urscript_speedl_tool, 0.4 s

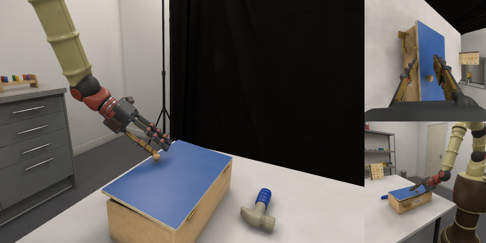R -68 290 625, 76 64 -7, 59 -73 -34, 48. Camera 1205, 1 31 95, 100 -2 0

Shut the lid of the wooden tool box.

speedl(in_tool([-0.005, -0.013, 0.008, 0.00, -0.03, 0.01]), a=5)
rq_move(163)
